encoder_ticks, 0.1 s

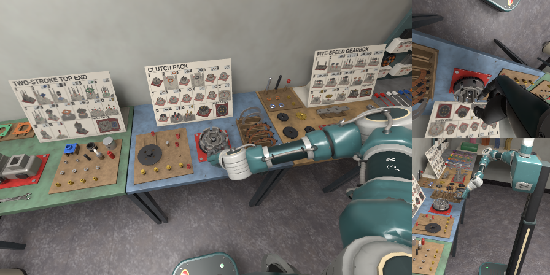R joints 73 52 -115 123 11 -60 -52, 501 -152 946, 95 -19 -26, -16 42 -89, 8, tips 15 31 124, 15 63 126, 7 44 73, -10 41 65, -21 40 59. Torso joints 812. Base. Head -11 53. Camera 126 -18 1525, 59 -11 -80, -19 -98 0
2881,2643,739,3447,2170,1368,1454,8,15,31,124,15,63,126,7,44,73,-10,41,65,-21,40,59,812,0,0,2048,1923,2651

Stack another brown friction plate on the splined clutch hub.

2862,2660,782,3464,2158,1333,1590,8,15,30,124,15,63,126,6,44,74,-10,40,66,-21,40,59,811,0,0,2048,1922,2650
